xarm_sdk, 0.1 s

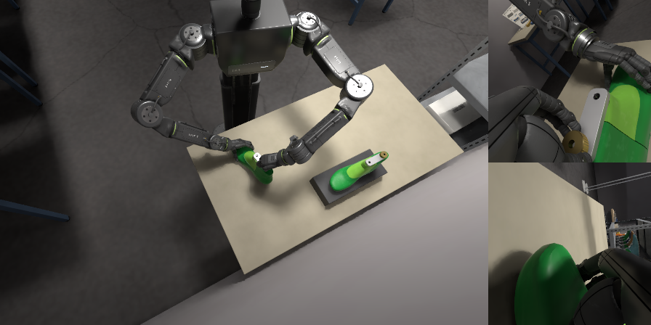R 356 -67 31, 44 37 -82, -56 83 7, 81, tips 11 -9 104, 17 88 105, 3 86 106, -11 83 102, -23 82 89. L 480 7 159, 0 0 -100, 21 98 0, 25, tips 15 -20 105, 20 -56 105, 6 -59 106, -8 -36 47, -18 -35 43. Base. Camera 811 -183 1099, -35 10 -93, 18 98 3
right.set_servo_cartesian([356.1, -67.0, 31.4, 175.0, 34.7, -149.0])
right.set_gripper_position(850)
right.move_thumb(11.4, -8.8, 103.7)
right.move_index(16.8, 87.8, 104.6)
right.move_middle(3.0, 86.2, 105.7)
right.move_ring(-11.0, 82.5, 102.4)
right.move_little(-23.3, 82.2, 88.8)
left.set_servo_cartesian([480.2, 7.2, 159.0, 179.8, -0.2, 167.6])
left.set_gripper_position(258)
left.move_thumb(14.7, -20.1, 104.6)
left.move_index(20.2, -55.6, 105.5)
left.move_middle(5.7, -58.7, 105.8)
left.move_ring(-8.1, -36.0, 47.2)
left.move_little(-18.4, -35.2, 42.7)
base.move(0.0, 0.0, 0.0)

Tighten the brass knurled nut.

right.set_servo_cartesian([357.0, -67.2, 29.1, 175.1, 34.7, -149.0])
right.set_gripper_position(710)
right.move_thumb(13.4, 7.4, 106.7)
right.move_index(17.8, 79.0, 106.6)
right.move_middle(3.1, 82.3, 106.0)
right.move_ring(-11.0, 80.5, 102.4)
right.move_little(-23.2, 82.2, 89.2)
left.set_servo_cartesian([482.1, 7.8, 157.4, 179.6, 0.3, 183.4])
left.set_gripper_position(311)
left.move_thumb(13.2, -16.5, 104.6)
left.move_index(19.8, -59.2, 105.5)
left.move_middle(5.7, -62.2, 105.8)
left.move_ring(-8.2, -36.2, 47.2)
left.move_little(-18.1, -35.3, 42.6)
base.move(-0.1, 0.0, 0.0)
